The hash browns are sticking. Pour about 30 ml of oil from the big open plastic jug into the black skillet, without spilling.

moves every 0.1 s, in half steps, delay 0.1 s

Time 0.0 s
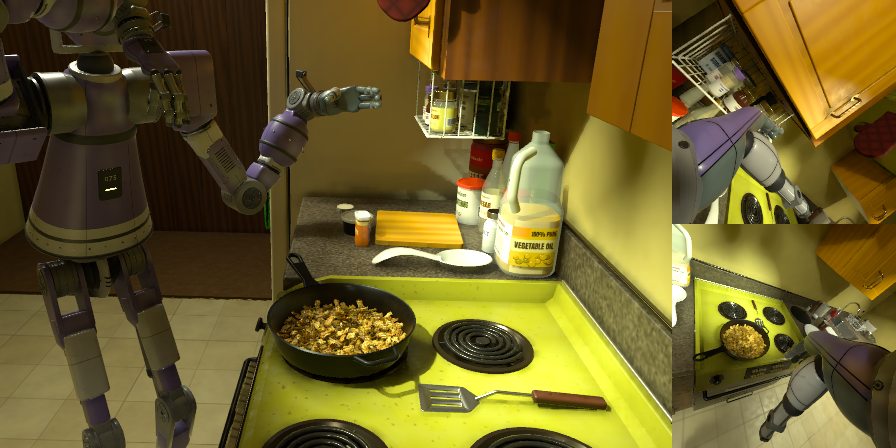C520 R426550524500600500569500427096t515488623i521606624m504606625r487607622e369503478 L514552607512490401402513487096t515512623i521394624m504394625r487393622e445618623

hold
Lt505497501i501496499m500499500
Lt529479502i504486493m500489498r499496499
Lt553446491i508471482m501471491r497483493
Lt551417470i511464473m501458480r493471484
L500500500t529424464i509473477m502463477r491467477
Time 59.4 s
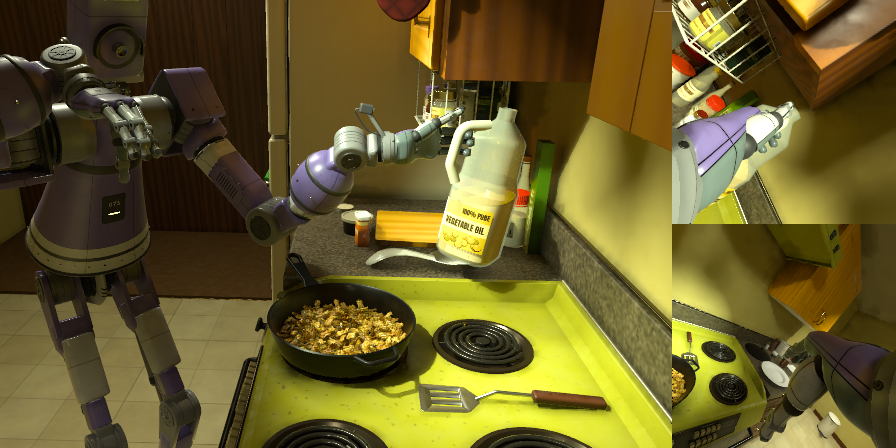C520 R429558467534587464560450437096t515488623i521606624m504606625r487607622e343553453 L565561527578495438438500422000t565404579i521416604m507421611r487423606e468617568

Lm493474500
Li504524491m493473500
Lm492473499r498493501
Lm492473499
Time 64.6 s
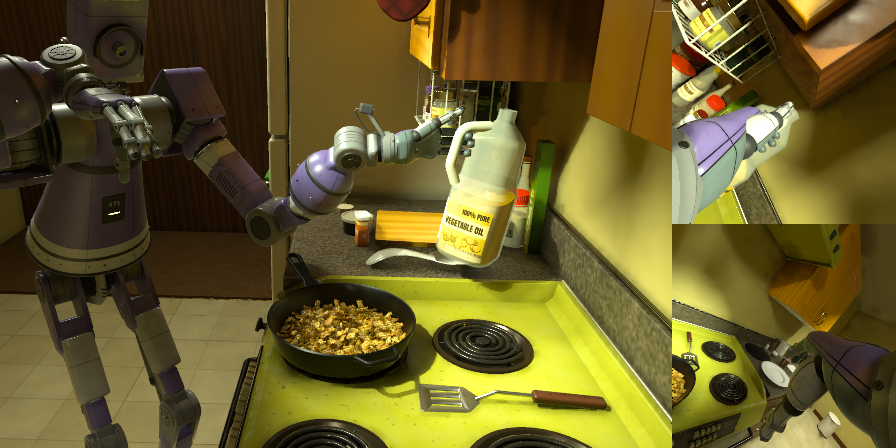C520 R429558467534587464560450437096t515488623i521606624m504606625r487607622e343553453 L565561527578495438438500422000t565404579i519415604m504419611r486422606e468617568

hold
hold
Lm494470499
hold
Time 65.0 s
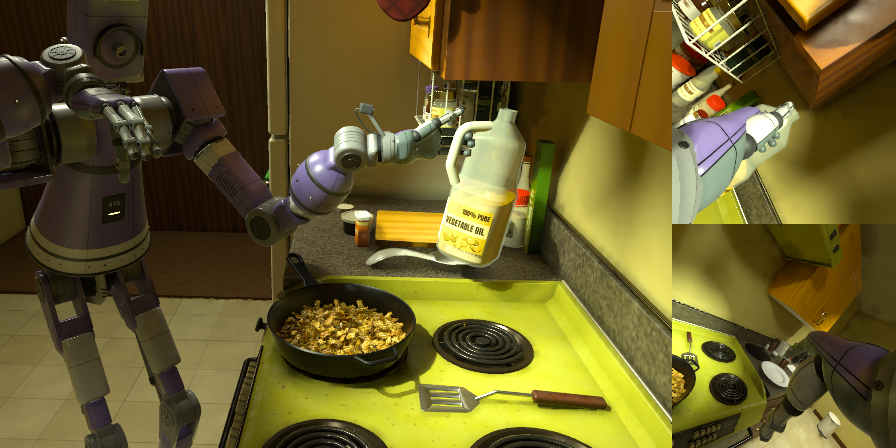C520 R429558467534587464560450437096t515488623i521606624m504606625r487607622e343553453 L565561527578495438438500422000t565404579i519415604m505419612r486422606e468617568

hold
hold
Lr501499500
hold
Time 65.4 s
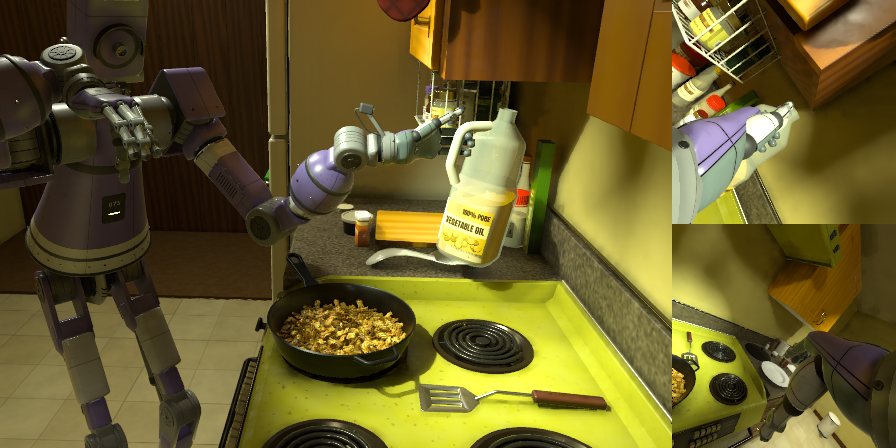C520 R429558467534587464560450437096t515488623i521606624m504606625r487607622e343553453 L565561527578495438438500422000t565404579i519415604m505419612r486422606e468617568

hold
hold
hold
Lr499500500
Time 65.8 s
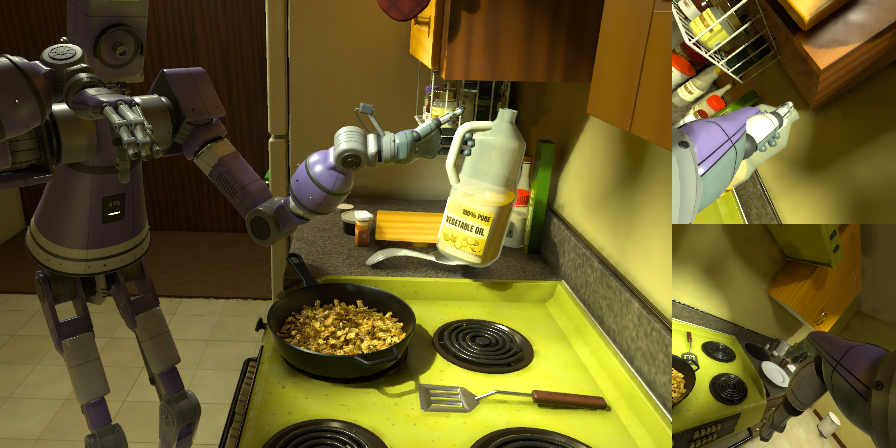C520 R429558467534587464560450437096t515488623i521606624m504606625r487607622e343553453 L565561527578495438438500422000t565404579i519415604m505419612r487421606e468617568

hold
hold
hold
Lm495471499
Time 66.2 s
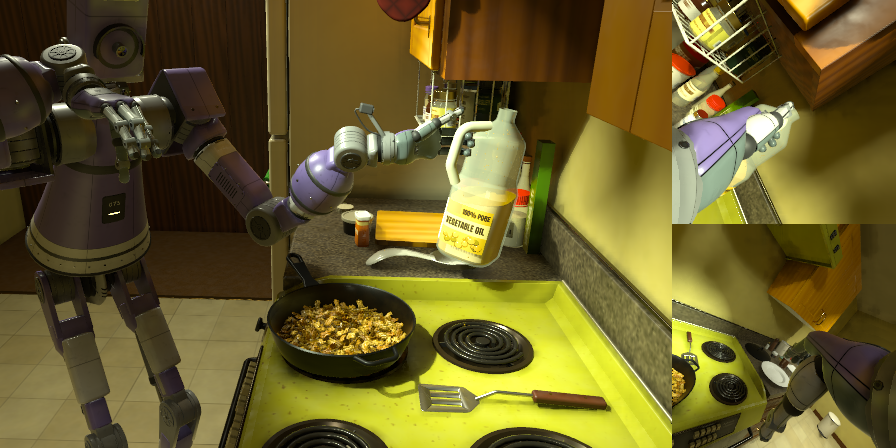C520 R429558467534587464560450437096t515488623i521606624m504606625r487607622e343553453 L565561527578495438438500422000t565404579i519415604m505419612r487421606e468617568

hold
hold
hold
hold
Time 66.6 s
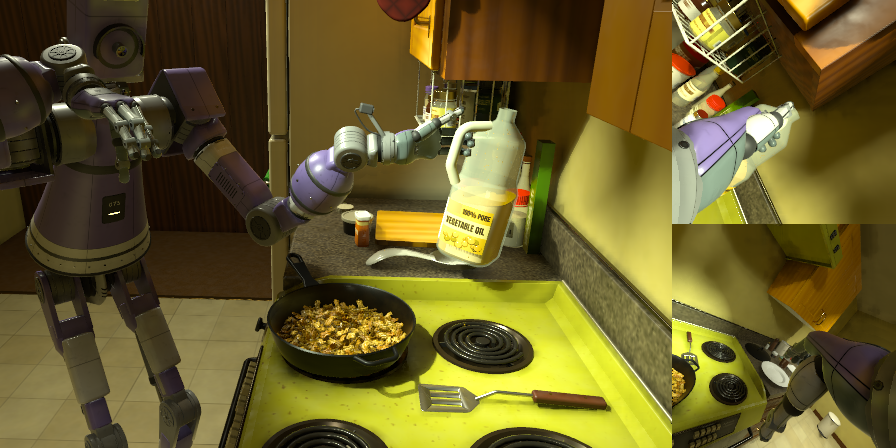C520 R429558467534587464560450437096t515488623i521606624m504606625r487607622e343553453 L565561527578495438438500422000t565404579i519415604m505419612r487422606e468617568

hold
hold
hold
hold
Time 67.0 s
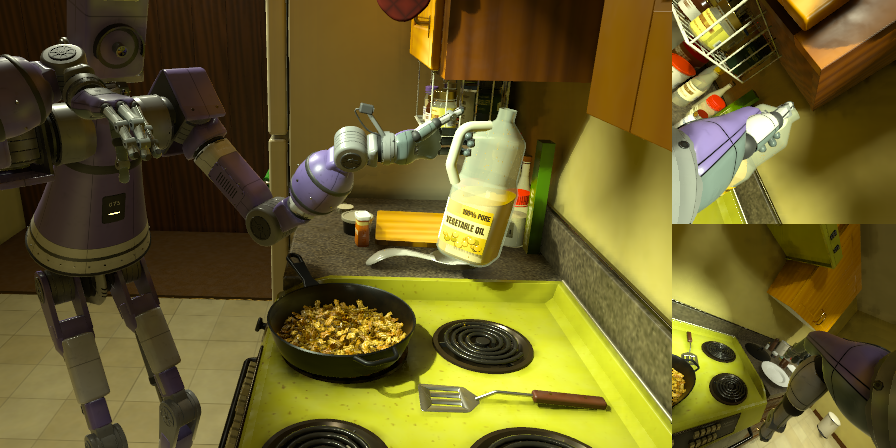C520 R429558467534587464560450437096t515488623i521606624m504606625r487607622e343553453 L565561527578495438438500422000t565404579i519415604m505419612r487422606e468617568

hold
Lm494471499r500501500
hold
hold
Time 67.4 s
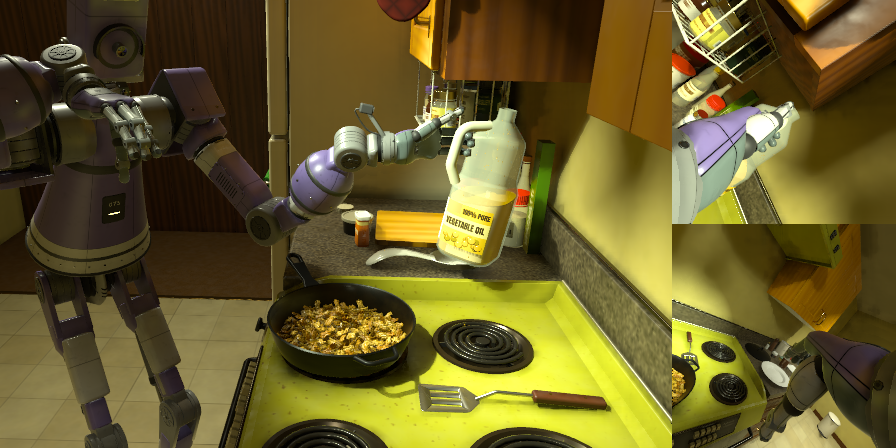C520 R429558467534587464560450437096t515488623i521606624m504606625r487607622e343553453 L565561527578495438438500422000t565404579i519415604m505419612r487422606e468617568

Lr500499500
Lr500499500
hold
hold
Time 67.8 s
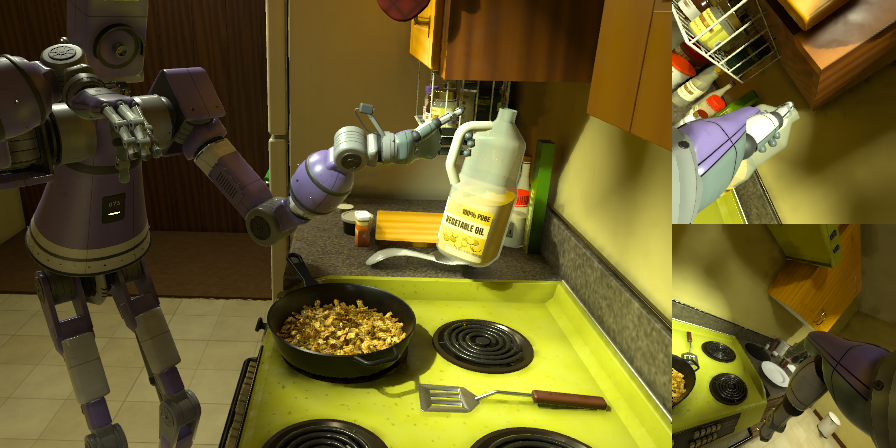C520 R429558467534587464560450437096t515488623i521606624m504606625r487607622e343553453 L565561527578495438438500422000t565404579i519415604m505419612r487422606e468617568

hold
hold
hold
hold
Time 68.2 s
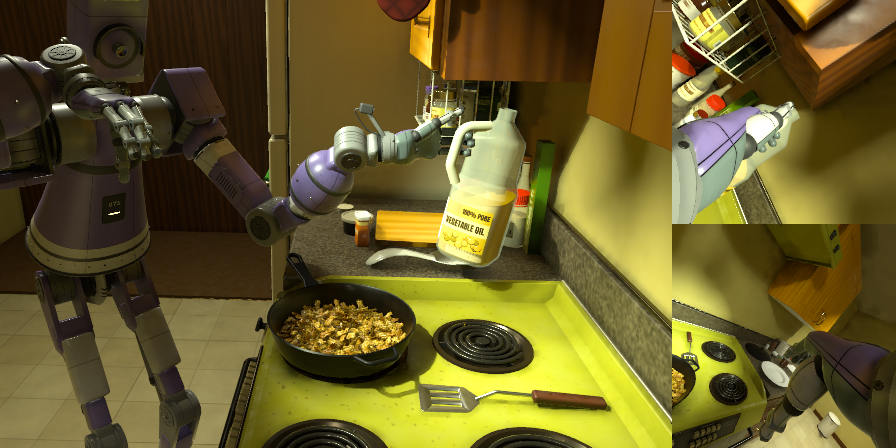C520 R429558467534587464560450437096t515488623i521606624m504606625r487607622e343553453 L565561527578495438438500422000t565404579i519415604m505419612r487422606e468617568

hold
hold
Lm494472499
hold
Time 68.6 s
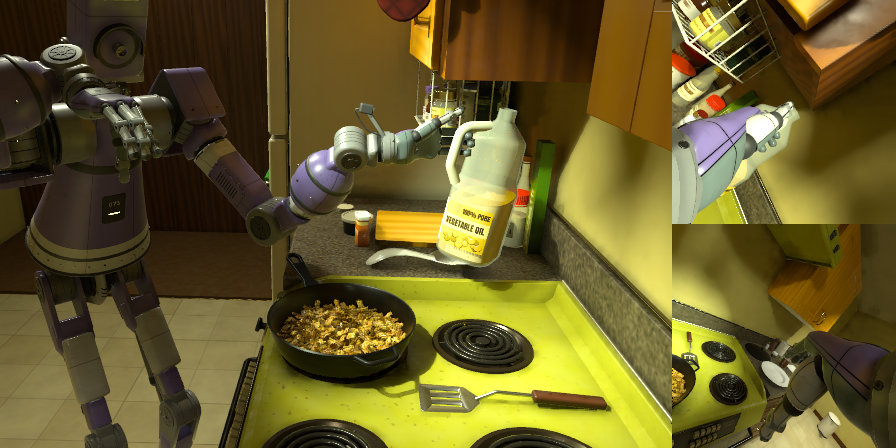C520 R429558467534587464560450437096t515488623i521606624m504606625r487607622e343553453 L565561527578495438438500422000t565404579i519415604m505419612r487422606e468617568

hold
hold
hold
Lr501500500
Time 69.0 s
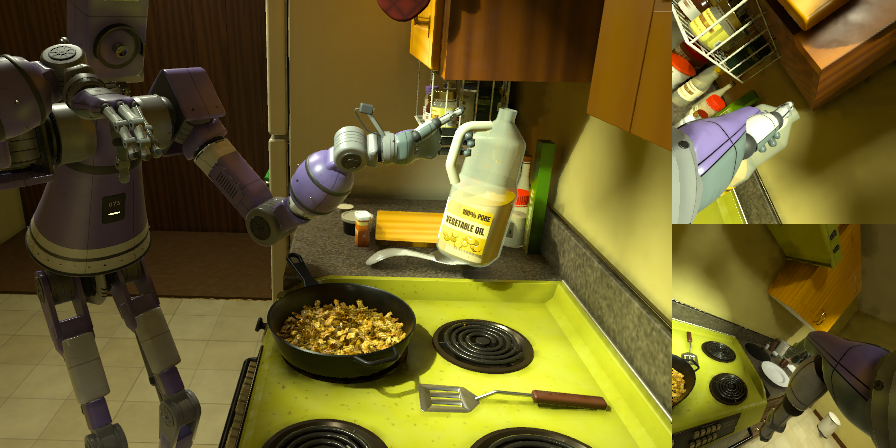C520 R429558467534587464560450437096t515488623i521606624m504606625r487607622e343553453 L565561527578495438438500422000t565404579i519415604m505419612r487422606e468617568

hold
hold
hold
Lr499500500
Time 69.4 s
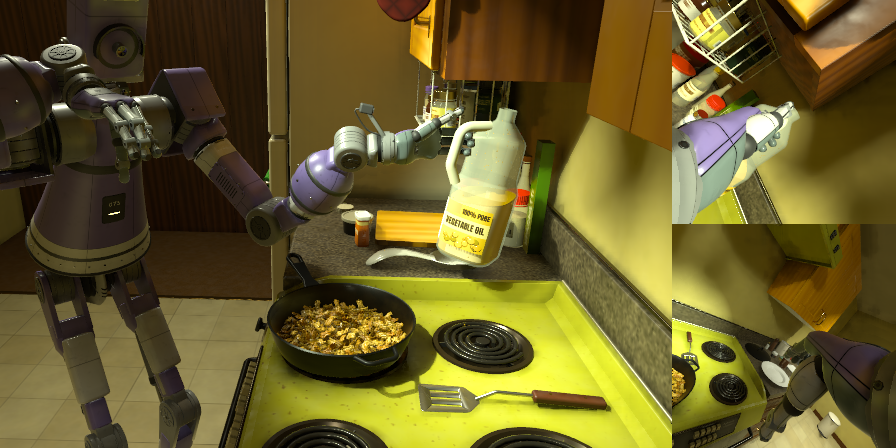C520 R429558467534587464560450437096t515488623i521606624m504606625r487607622e343553453 L565561527578495438438500422000t565404579i519415604m505419612r488422606e468617568

hold
hold
hold
Lm494472498
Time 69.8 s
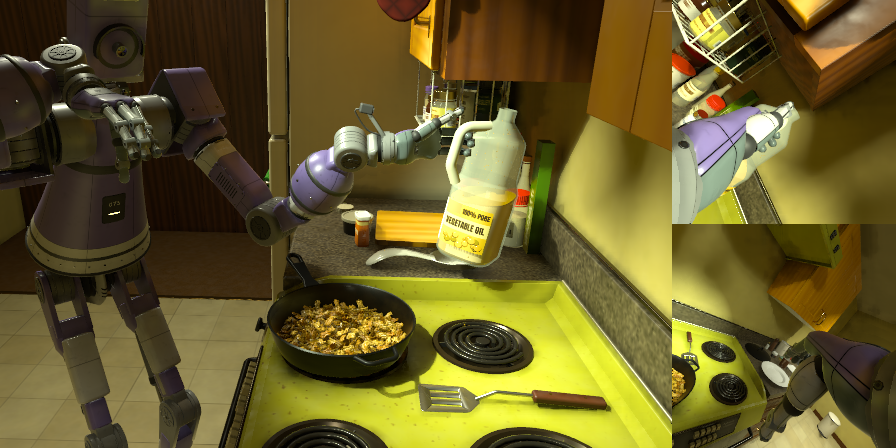C520 R429558467534587464560450437096t515488623i521606624m504606625r487607622e343553453 L565561527578495438438500422000t565404579i519415604m505419612r487422606e468617568

hold
hold
Li506525491
hold
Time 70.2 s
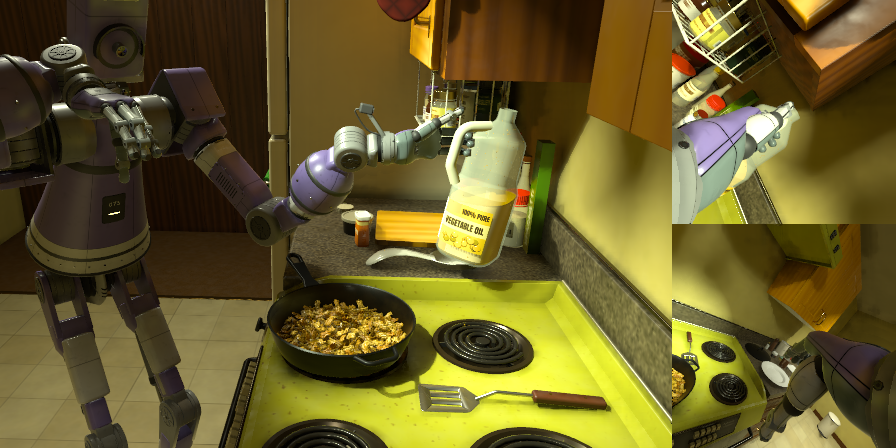C520 R429558467534587464560450437096t515488623i521606624m504606625r487607622e343553453 L565561527578495438438500422000t565404579i519415604m505419611r487422606e468617568

Lm493471499
hold
hold
hold
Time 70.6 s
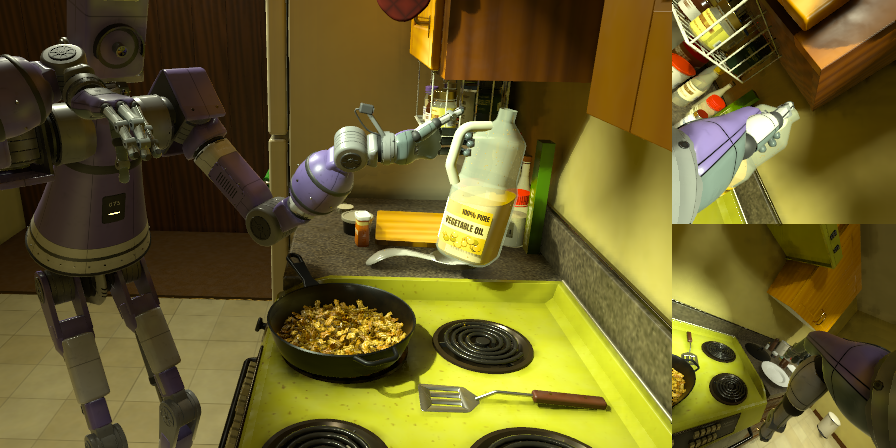C520 R429558467534587464560450437096t515488623i521606624m504606625r487607622e343553453 L565561527578495438438500422000t565404579i519415604m505419611r487422606e468617568

hold
hold
hold
Lr501499501
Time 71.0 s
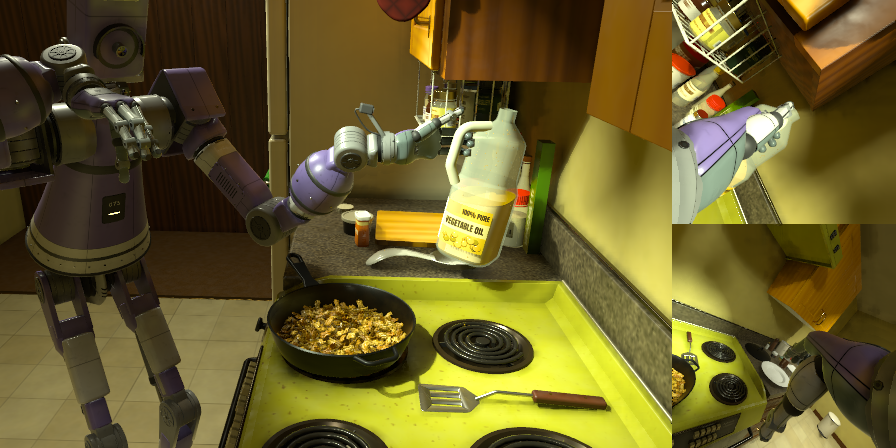C520 R429558467534587464560450437096t515488623i521606624m504606625r487607622e343553453 L565561527578495438438500422000t565404579i519415604m505419611r487422606e468617568

Lm493470500
hold
Lr500499500
hold
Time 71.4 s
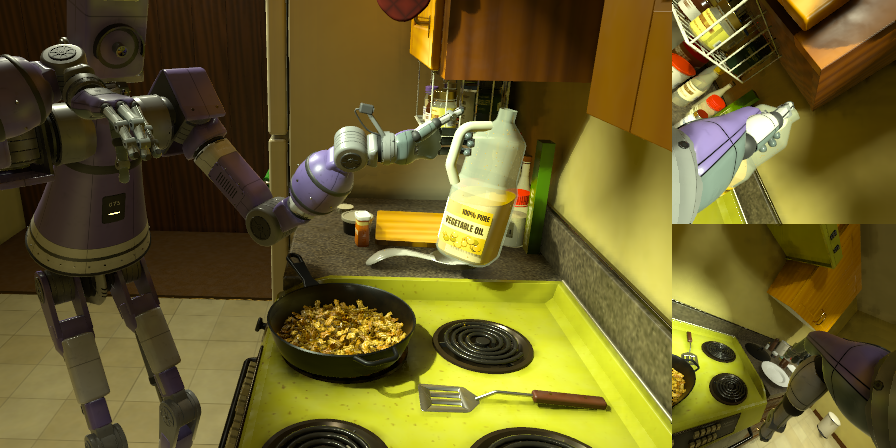C520 R429558467534587464560450437096t515488623i521606624m504606625r487607622e343553453 L565561527578495438438500422000t565404579i519415604m505419612r487422606e468617568

hold
hold
Lr499500500
hold
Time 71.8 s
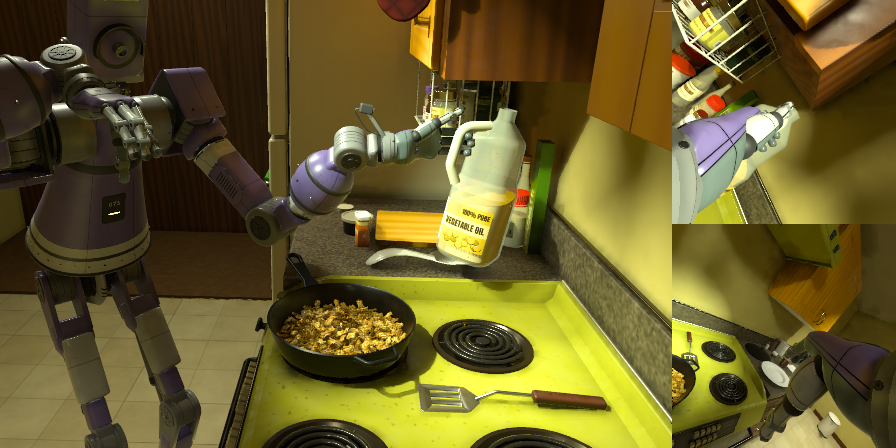C520 R429558467534587464560450437096t515488623i521606624m504606625r487607622e343553453 L565561527578495438438500422000t565404579i519415604m505419612r487421606e468617568

hold
hold
hold
hold
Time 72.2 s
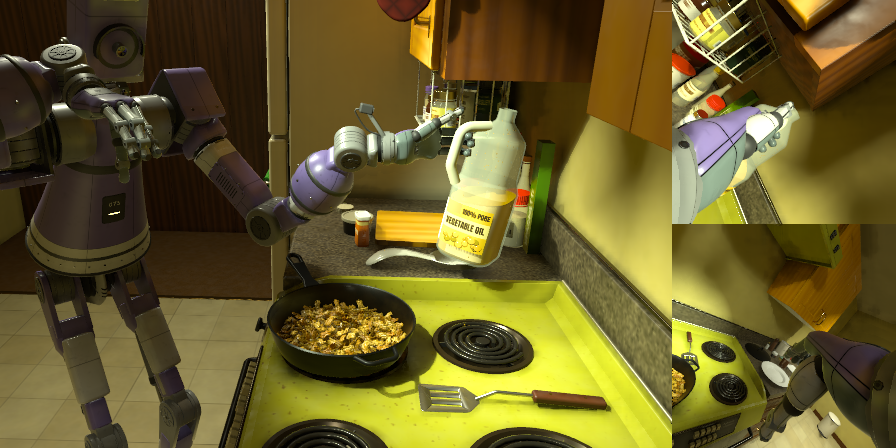C520 R429558467534587464560450437096t515488623i521606624m504606625r487607622e343553453 L565561527578495438438500422000t565404579i519415604m505419612r487422606e468617568

Lm493471499r500499499
hold
hold
hold
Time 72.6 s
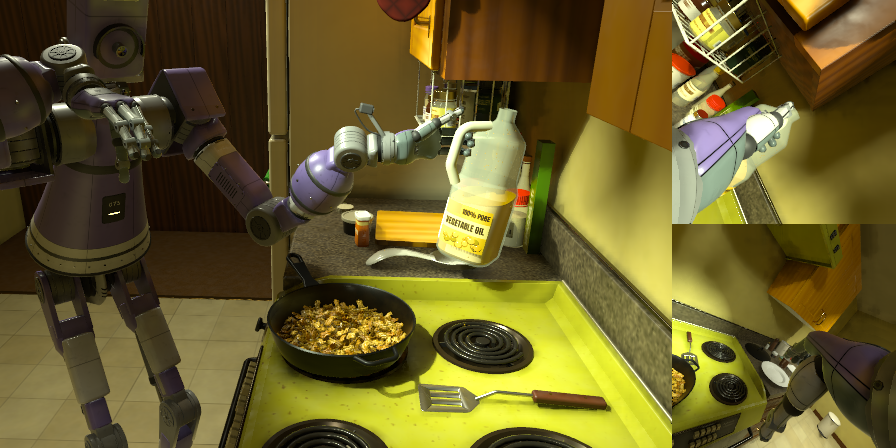C520 R429558467534587464560450437096t515488623i521606624m504606625r487607622e343553453 L565561527578495438438500422000t565404579i519415604m505419612r487422605e468617568

hold
Lr500500501
hold
hold
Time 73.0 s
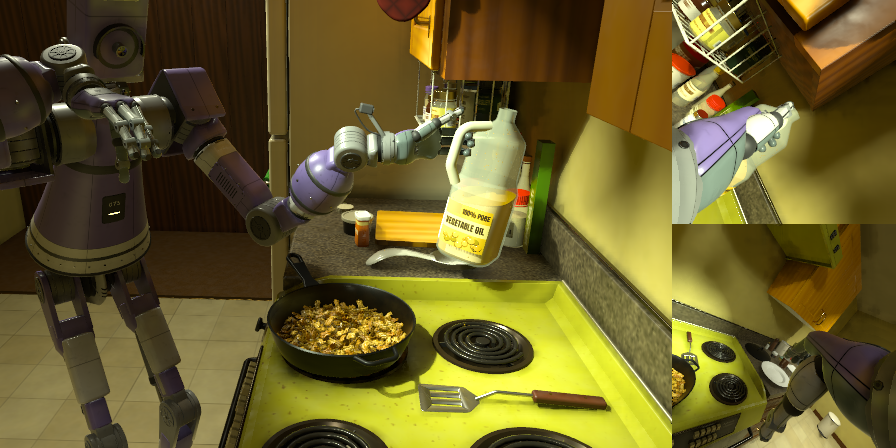C520 R429558467534587464560450437096t515488623i521606624m504606625r487607622e343553453 L565561527578495438438500422000t565404579i519415604m505419612r487422605e468617568

hold
hold
hold
hold
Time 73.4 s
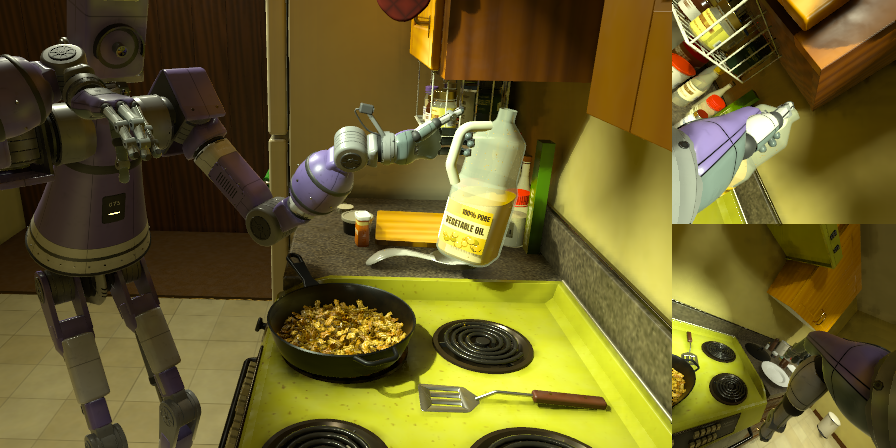C520 R429558467534587464560450437096t515488623i521606624m504606625r487607622e343553453 L565561527578495438438500422000t565404579i519415604m505419612r487422606e468617568

hold
hold
hold
Lr500499500
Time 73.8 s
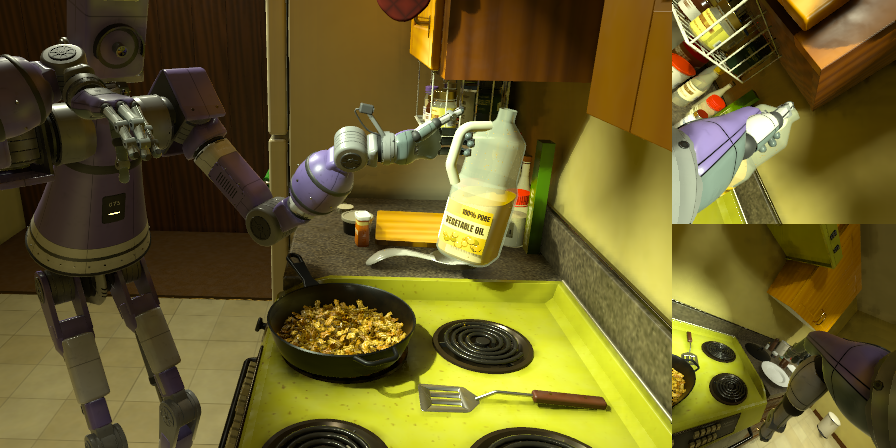C520 R429558467534587464560450437096t515488623i521606624m504606625r487607622e343553453 L565561527578495438438500422000t565404579i519415604m505419612r487422606e468617568

hold
hold
hold
hold
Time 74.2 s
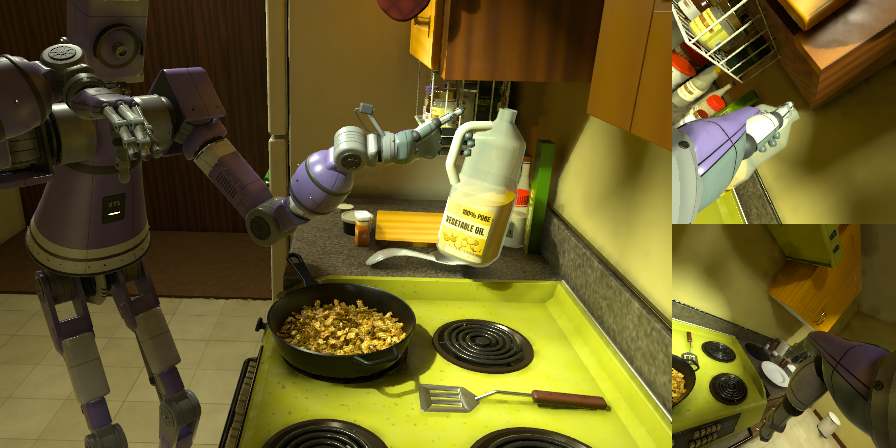C520 R429558467534587464560450437096t515488623i521606624m504606625r487607622e343553453 L565561527578495438438500422000t565404579i519415604m505419612r487422606e468617568

hold
L507490507508498491500
L523488513507494490500
L537488521507490490500
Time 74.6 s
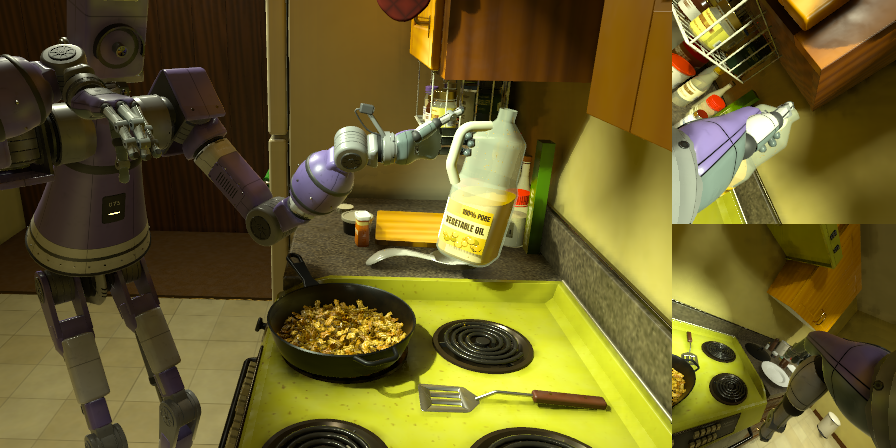C520 R429558467534587464560450437096t515488623i521606624m504606625r487607622e343553453 L566561527578494438438500422000t565404579i519415604m505419612r487422606e468616568

L549488527507488487500e524480512
L555490529507486487500e529476513
L558490529507486487500
L556492525507486487500
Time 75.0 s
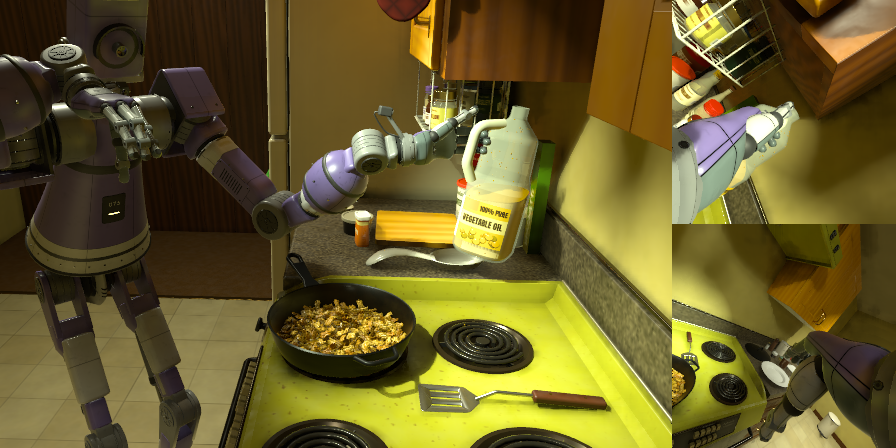C520 R429558467534587464560450437096t515488623i521606624m504606625r487607622e343553453 L576561533583491445445501416000t565404579i519415604m505419612r487422606e473612568

L555492524508486488500
L553494522510486490500
L553498522510488490500
L547504520510492490500
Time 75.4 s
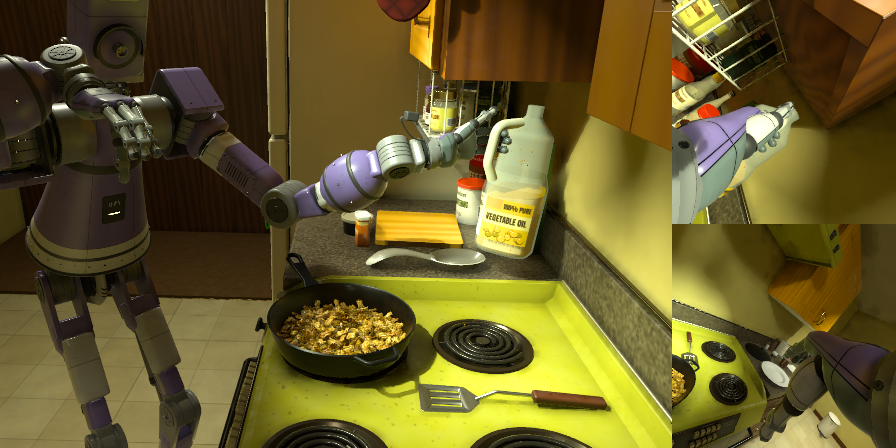C520 R429558467534587464560450437096t515488623i521606624m504606625r487607622e343553453 L589561538588488454454502411000t565404579i519415604m505419612r487422606e478605567

L542508517512492490500
L530514512512494490500
L519520509511494488500
L509522505
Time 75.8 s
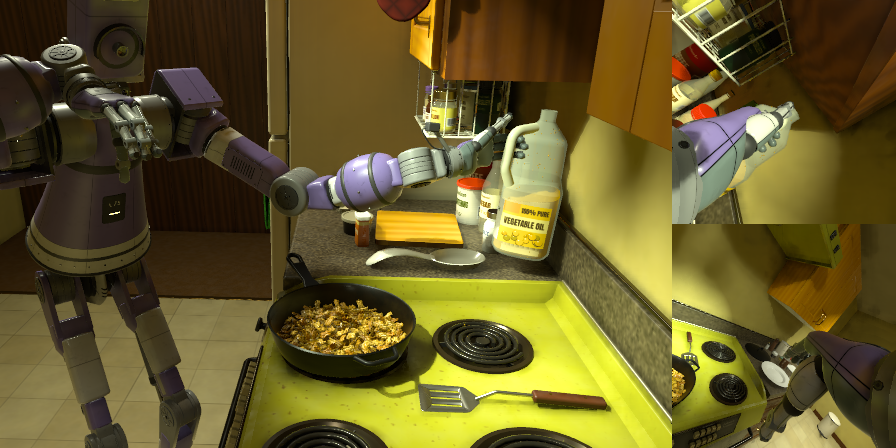C520 R429558467534587464560450437096t515488623i521606624m504606625r487607622e343553453 L599566542590486459459504409000t565404579i519415604m505419612r487422606e482598568

L500520503
L496518502
L494518500510500495500
L492512500510500498500
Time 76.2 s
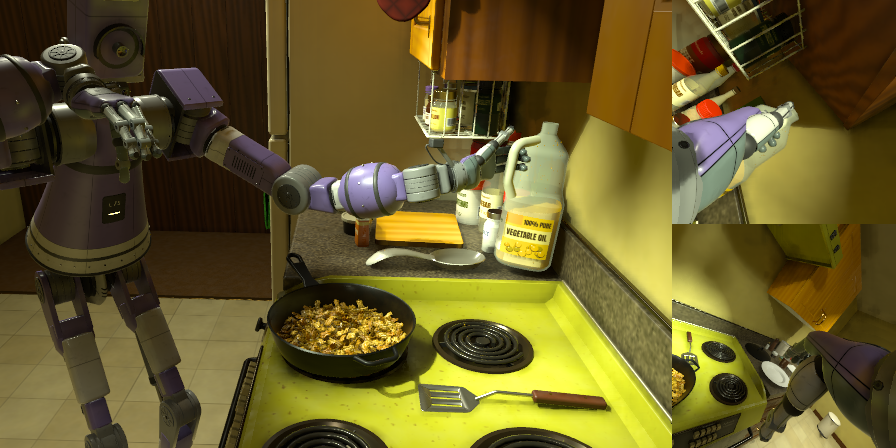C520 R429558467534587464560450437096t515488623i521606624m504606625r487607622e343553453 L601573542590485460460504408000t565404579i519415604m505419612r487422606e483598570

L487510499510500501500
L484508496510500501500
L483512495509500503500
L483516495507500507500
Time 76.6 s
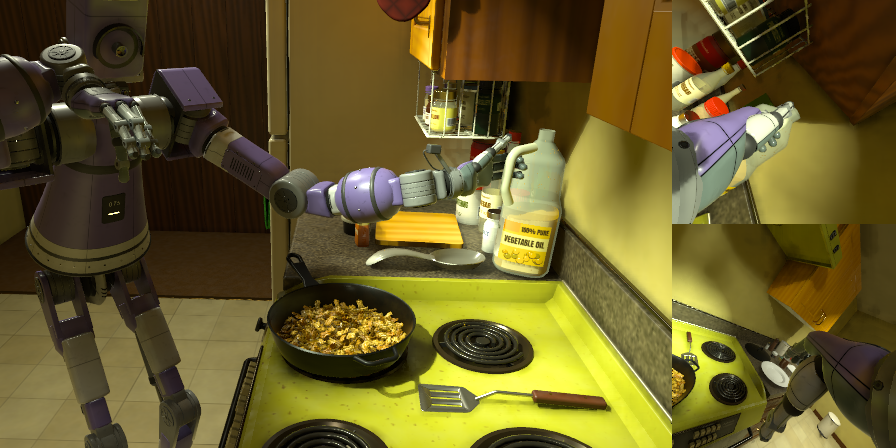C520 R429558467534587464560450437096t515488623i521606624m504606625r487607622e343553453 L599576542591487459460504409000t565404579i520415604m506419612r487422606e481601569

L486518495506500508500
L491520497507500510500
L497520500506500511500r500501500
L501520501506498511500m489471499
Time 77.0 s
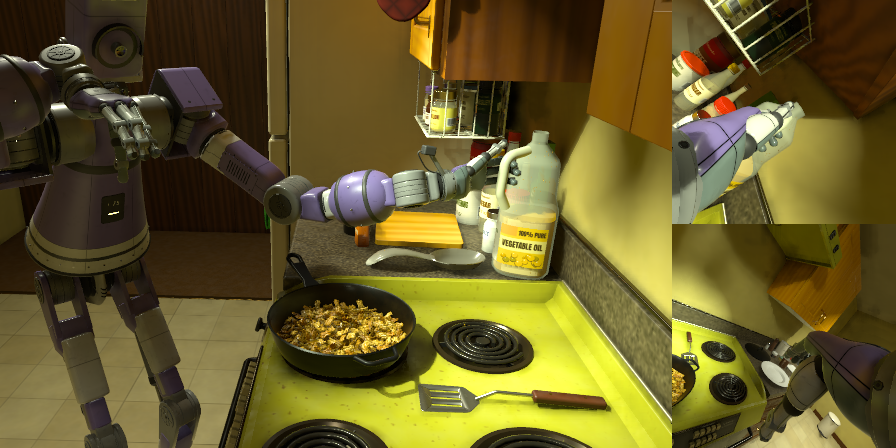C520 R428558467534587464559450437096t515488623i521606624m504606625r487607622e343553453 L596579540591493459459502409000t565404579i524417604m507420612r487421606e479604568

L504522501505498510500
L506520503m488471499
hold
Li498521492m488470499
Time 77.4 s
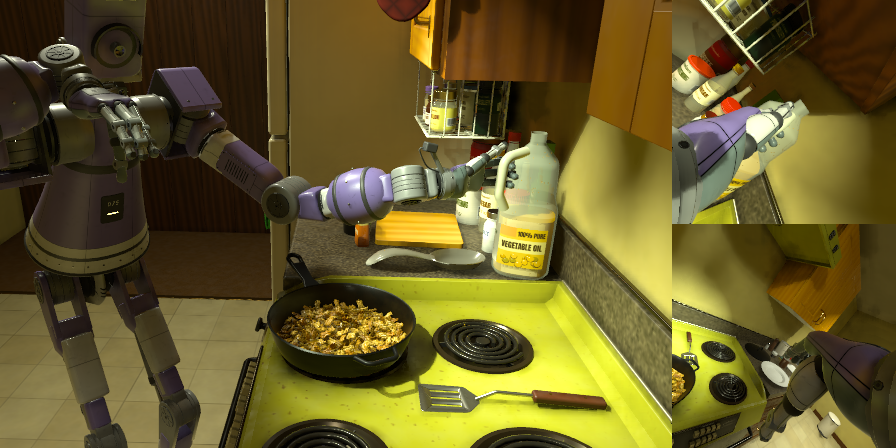C520 R428558467534587464559450437096t515488623i521606624m504606625r487607622e343553453 L595581540592500461461500408000t565404579i526419604m506420611r487422606e478604567

Li498521493
Lm489470499
hold
hold
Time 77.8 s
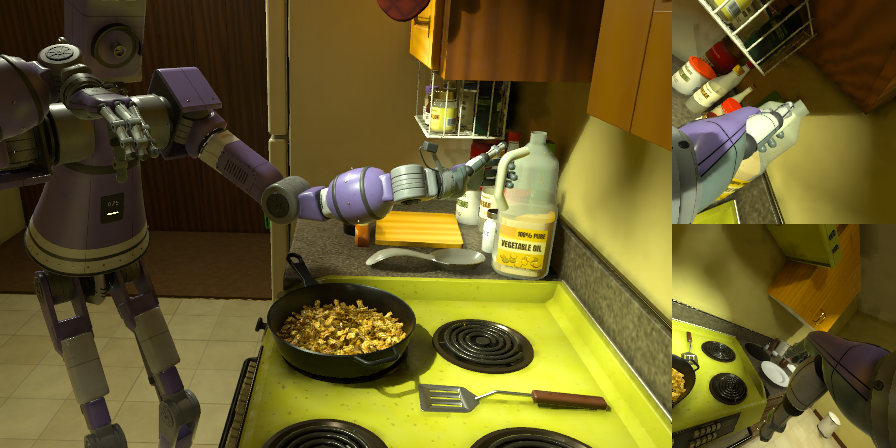C520 R428558467534587464559450437096t515488623i521606624m504606625r487607622e343553453 L595581541592500461461500408000t565404579i526419604m504420611r487422606e478604567

hold
Li498520493
hold
Li498519494m492469500
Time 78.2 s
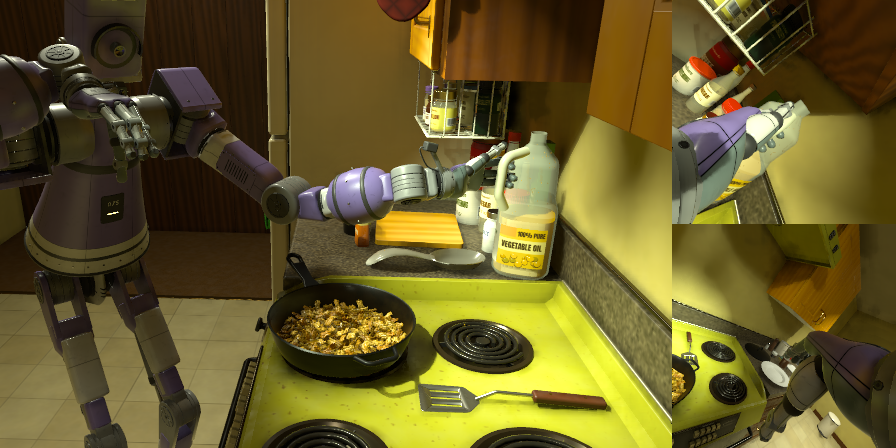C520 R428558467534587464559450437096t515488623i521606624m504606625r487607622e343553453 L595581541592500461461500408000t565404579i526420604m503420611r487422606e478604567

Lm494469500
hold
Li498518494m495469500
Li498517494m496469500
